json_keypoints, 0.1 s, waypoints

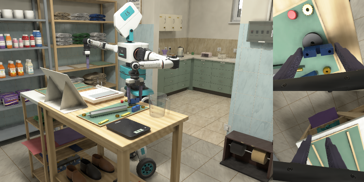R 379 -361 177, 0 -1 -100, 19 98 0, 38. L 237 479 48, 0 1 -100, -99 -13 0, 88. Base. Camera 930 1982 572, -41 -87 -26, -91 42 1
{"right": {"points": [378.5, -360.1, 297.2, 373.4, -389.2, 177.4, 384.3, -332.2, 177.1]}, "left": {"points": [236.6, 478.2, 167.7, 183.5, 471.7, 47.5, 290.3, 486.1, 47.8]}, "base": [0.0, 0.0, 0.000]}

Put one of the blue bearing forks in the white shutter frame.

{"right": {"points": [379.2, -360.3, 297.2, 373.4, -389.1, 177.3, 384.4, -332.2, 177.1]}, "left": {"points": [236.0, 478.6, 168.0, 193.2, 473.0, 47.7, 280.2, 484.4, 48.3]}}
